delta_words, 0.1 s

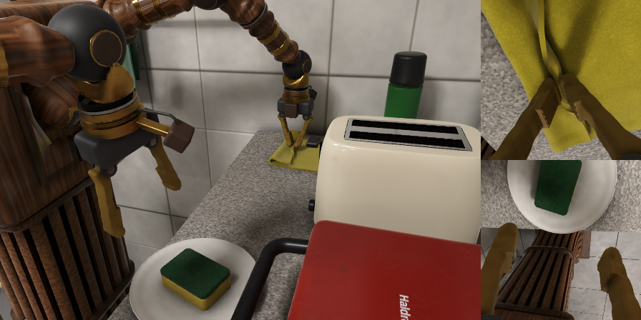R -139 255 394, 6 99 16, -60 16 -79, 85. L 129 401 889, -1 100 0, 92 1 -40, 2. Camera 430, -2 45 89, 100 5 0

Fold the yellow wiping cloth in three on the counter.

R right 0 L right 0 tipaway 0 close 2
